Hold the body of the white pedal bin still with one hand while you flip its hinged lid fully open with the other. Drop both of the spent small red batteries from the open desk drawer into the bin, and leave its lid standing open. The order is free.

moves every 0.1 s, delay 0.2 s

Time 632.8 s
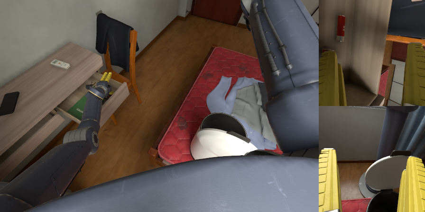C557 R608602301442523422420500560110e571542360 L412693422505551586503414551110e428632293

L504495506
L504496507
L504500505
L502501504
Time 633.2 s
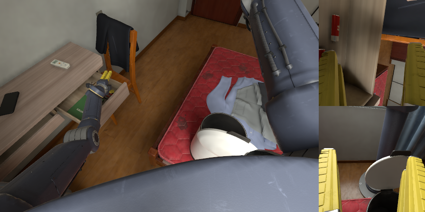C557 R608602301442523422420500560110e571542360 L413691424505551586503414550110e428631294

hold
hold
hold
L499493497500503503497
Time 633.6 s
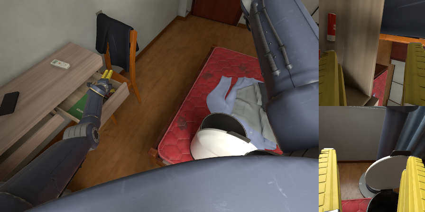C557 R608602301442523422420500560110e571542360 L414691426505550586503414550110e428629296

L498488494500506506490
L497490494501509510500
L499497495501512513483
L499500495501513514500
